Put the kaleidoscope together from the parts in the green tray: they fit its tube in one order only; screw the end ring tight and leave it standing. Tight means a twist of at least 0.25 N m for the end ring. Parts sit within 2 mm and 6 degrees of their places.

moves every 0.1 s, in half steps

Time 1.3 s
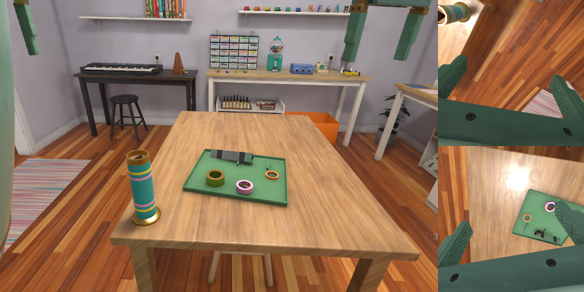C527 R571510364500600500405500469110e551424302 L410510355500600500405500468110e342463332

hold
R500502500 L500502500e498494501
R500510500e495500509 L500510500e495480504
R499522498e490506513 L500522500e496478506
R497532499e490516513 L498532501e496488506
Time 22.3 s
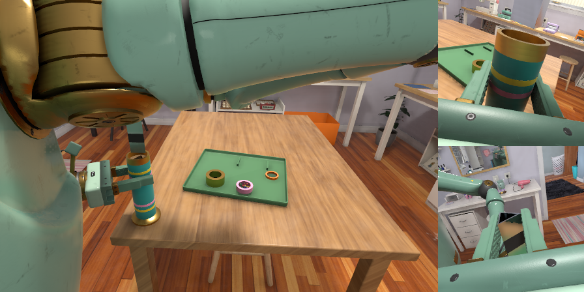C527 R458523369400500502502500600027e552493316 L463575371592500540540500408049e352537340

hold
R497500499
R496500500
R496502501499502503500
R498504501
R498506501
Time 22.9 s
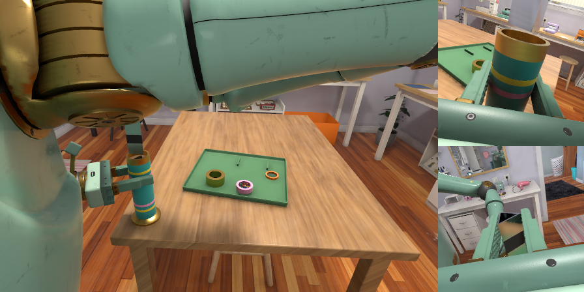C527 R457524370400499502502501600027e552494317 L463575371592500540540500408049e352537340

R498506501
R497508499
R499508498
R499508498
R499506498
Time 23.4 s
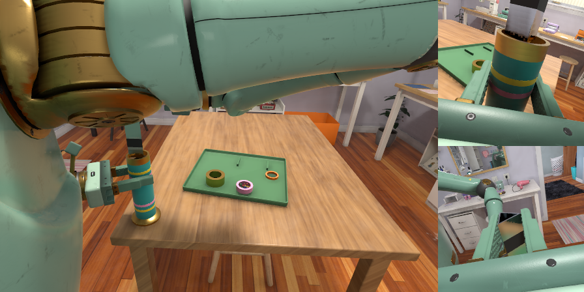C527 R457526370400499503503501600027e552495318 L463575371592500540540500408049e352537340

R499504498
R499504498
hold
hold
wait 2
R501502497
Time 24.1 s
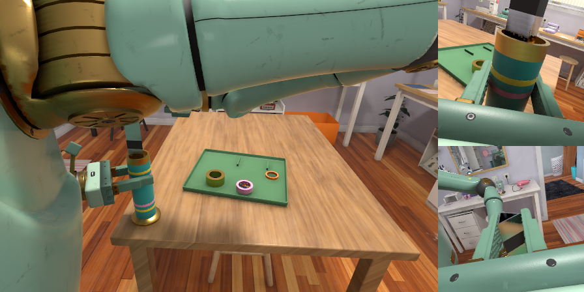C527 R457527370400499503503501600027e552495318 L463575371592500540540500408049e352537340

R501504497
R501506497
R499506498
R499506498
R500506500
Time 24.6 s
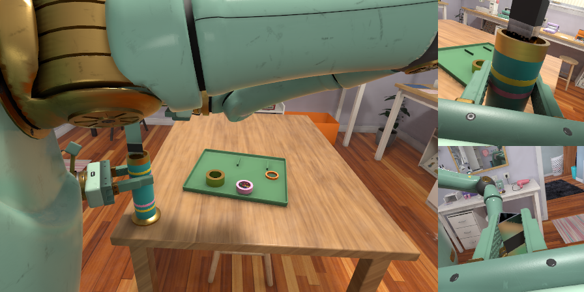C527 R457529369400499503503501600027e552495319 L463575371592500540540500408049e352537340

R500506500
R499504498
R499502498
hold
hold
R500504500
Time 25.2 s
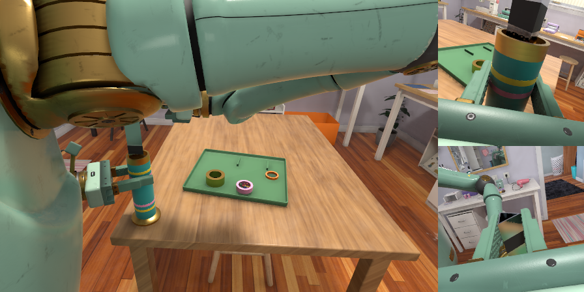C527 R457530370400499503503501600027e552496319 L463575371592500540540500408049e352537340

R500508500
R500512500
R500518500
R500522500
R499522498
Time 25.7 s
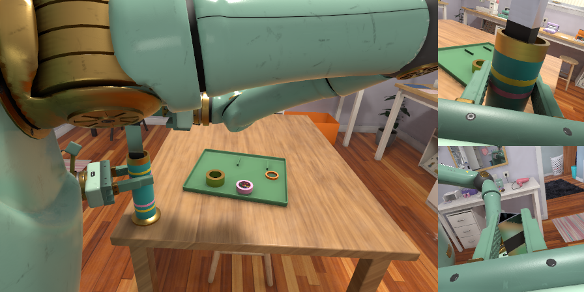C527 R457535370400499503503501600027e552497322 L463575371592500540540500408049e352537340

R499524498
R500524500
R500524500
R500524500
R499524498
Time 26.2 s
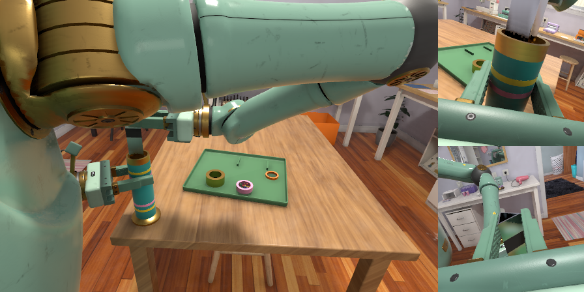C527 R457542370400499503503501600027e551500325 L463575371592500540540500408049e352537340

R499526498
R500524500
R500524500
R499524498
R499524498
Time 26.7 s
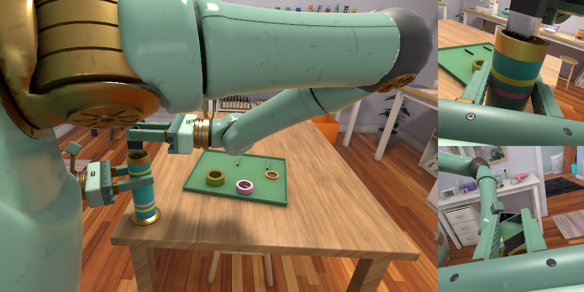C527 R457549370400499503503501600027e551503328 L463575371592500540540500408049e352537340

R500524500
R500524500
R499524498
R499524498
R499522498
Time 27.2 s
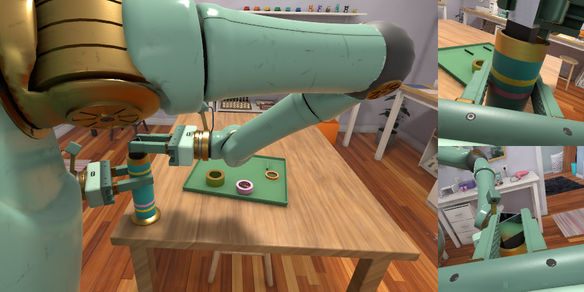C527 R457556370400499502502501600027e550506332 L463575371592500540540500408049e352537340

R499520498
R499514498
R499510498
hold
hold
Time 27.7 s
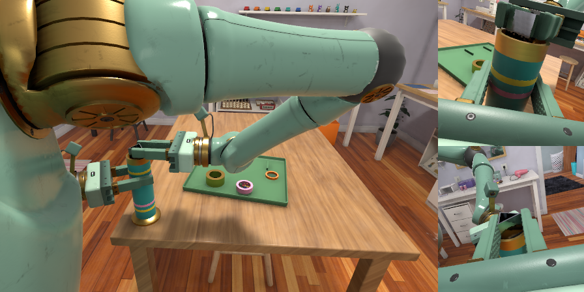C527 R457559370400499503503501600027e549508334 L463575371592500540540500408049e352537340

hold
R500498500500500500515
R500498500500500500505
hold
R499500498
R499498498500500500508
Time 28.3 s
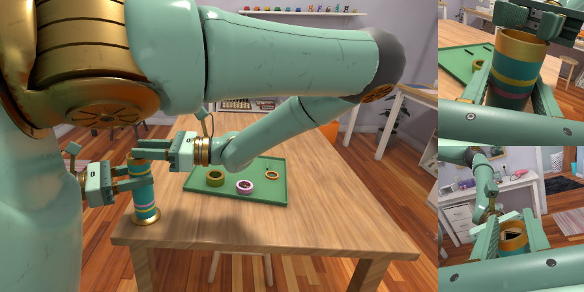C527 R457559370400499503503501600032e549508334 L463575371592500540540500408049e352537340

R499494498
R502488499500500500510
R504484499
R506480500500500500506
R510476498
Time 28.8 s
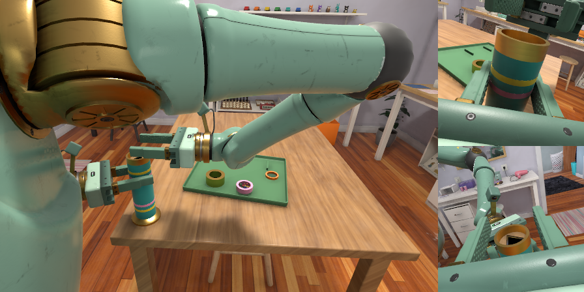C527 R457556370400499503503501600056e550506332 L463575371592500540540500408049e352537340

R509480496
hold
R502496499
R500498500
hold
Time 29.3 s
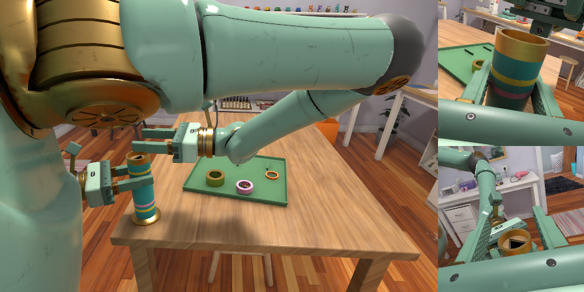C527 R459553370400499503503501600056e550504330 L463575371592500540540500408049e352537340

R503500501499500498500
R511502506497502493500
R521504511495506487500
R531506514493508481500
R539508517489510477500
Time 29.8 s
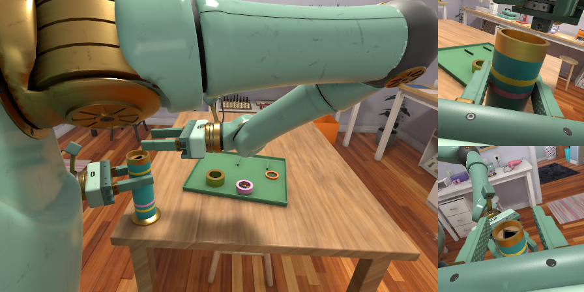C527 R464554372401511507507505600056e551501327 L463575371592500540540500408049e352537340

R546508523487512473500
R551510525487512473500
R551510525489512472500
R551512525489512472500
R553512524487510473500
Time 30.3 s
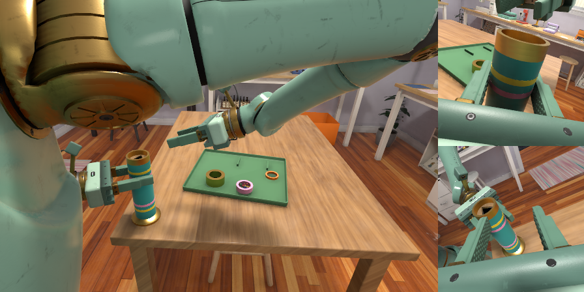C527 R478558380408537515521513597056e552493320 L463575371592500540540500408049e352537340

R554510524487510473500
R554510524489510472500
R555512526489512472500
R555514526489512472500
R558518527488512470500e495486509
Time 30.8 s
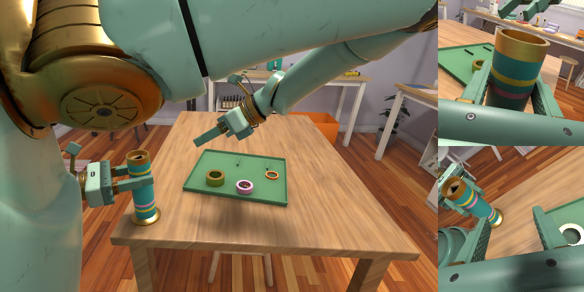C527 R493561387423561518535517592056e550485320 L463575371592500540540500408049e352537340

R559522530486512471500
R560524532486512471500
R562528532488512468500
R564530531488512468500
R564532531486512471500
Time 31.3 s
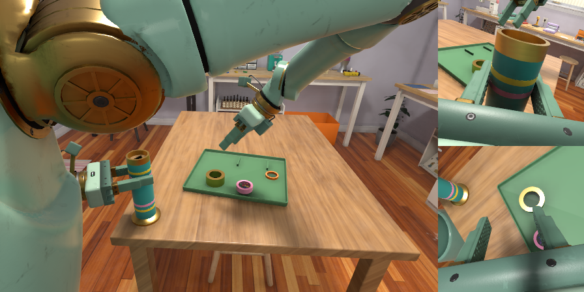C527 R510569396446582516549516585056e549484326 L463575371592500540540500408049e352537340

R561534530486512471500
R559536530488512470500
R557536531489512472500
R557536531489512472500
R557540529489510472500
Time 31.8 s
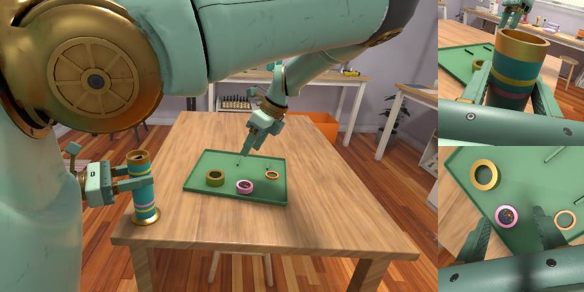C527 R527579405470595510562511578056e547490335 L463575371592500540540500408049e352537340

R553542526490510474500
R551546527490508476500
R555552526491508476500
R554558524491510478500
R544560524492510480500
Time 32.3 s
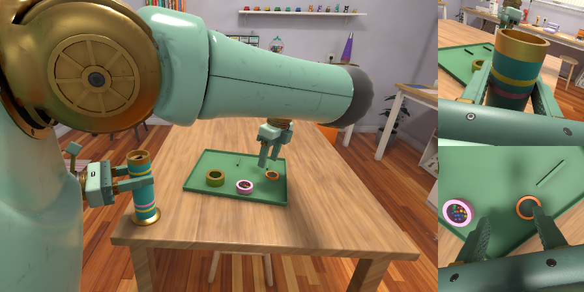C527 R542593412491600503571504571056e545519339 L464575371592500540540500408049e352537340

R530550521493506481500
R521538515497504486500
R513522510498500490500
R504508505
hold
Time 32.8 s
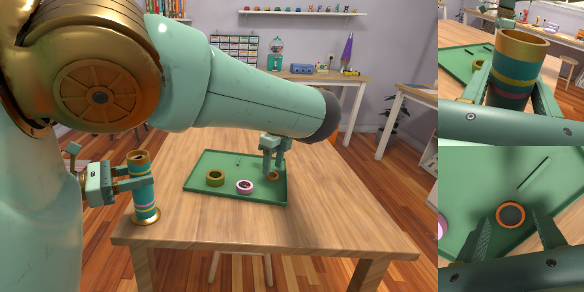C527 R546601415500600500573500569056e539529345 L463575371592500540540500408049e352537339

R499498498500500500500
R499498498
R499500498500500500497
R499502498500500500497
R500506496
R502510495
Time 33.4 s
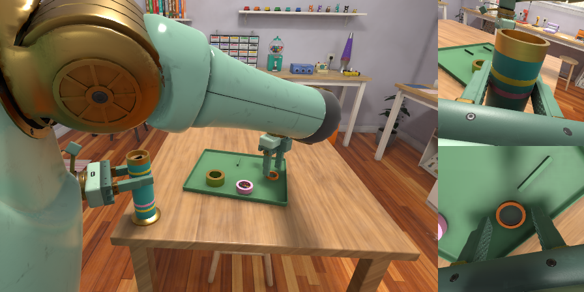C527 R546601415500600499573500569053e539529345 L463575371592500540540500408049e352537340

R502510495500500500497
R501510497
R499510498502500499497
R499508498
R499504498
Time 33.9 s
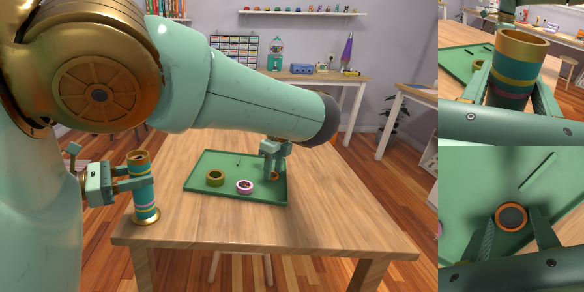C527 R546604414501600500573499569047e539530344 L463575371592500540540500408049e352537340

hold
hold
R500498500500500500497
hold
R499498498500500500497
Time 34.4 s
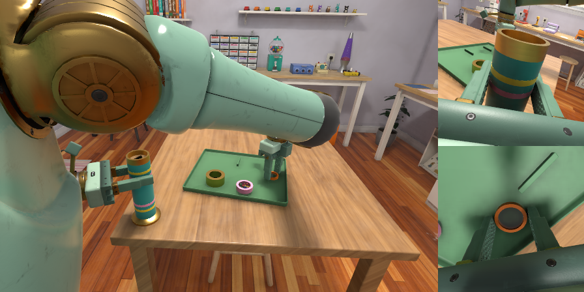C527 R546605414501600500573500569044e539531344 L463575371592500540540500408049e352537340

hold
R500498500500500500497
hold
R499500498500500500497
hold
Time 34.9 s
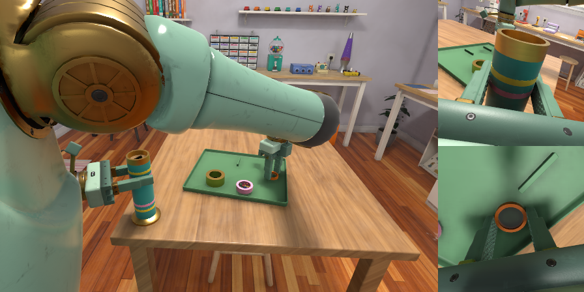C527 R546605414501600500573500569040e539531344 L463575371592500540540500408049e352537340

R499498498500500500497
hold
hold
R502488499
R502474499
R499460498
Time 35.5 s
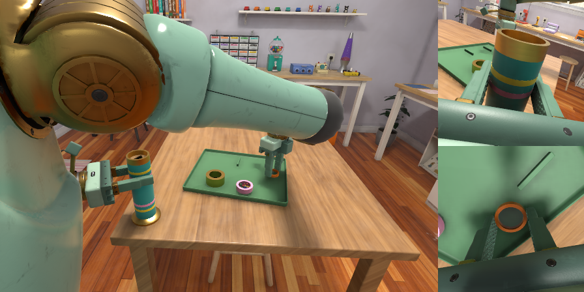C527 R547602414501600500573500569040e540529344 L463575371592500540540500408049e352537340

R497452497
R491450495
R485448489
R475448486
R467450483
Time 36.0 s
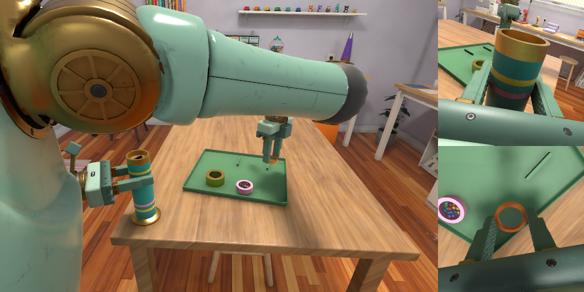C527 R542587412501600500573499569040e544519341 L463575371592500540540500408049e352537340

R460452479
R454452475
R449454468499500503500
R444458468
R443462469
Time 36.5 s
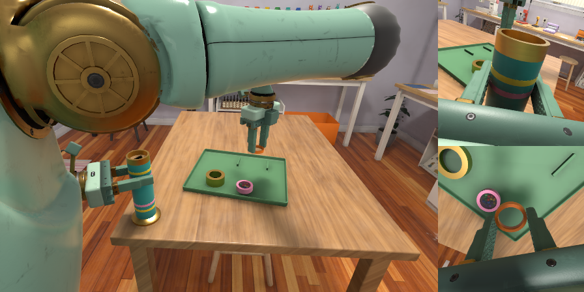C527 R530577405501600500573499569040e547501338 L463575371592500540540500408049e352537339

R443466471
R447466474
R449468475
R449468475
R451466474
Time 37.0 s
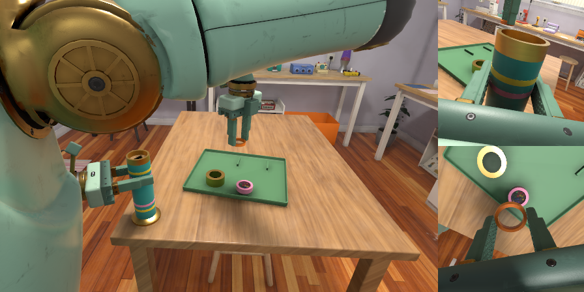C527 R516568398500600500573500569040e547492336 L463575371592500540540500408049e352537339

R449468473
R446470472
R445470470
R444470473
R446474472
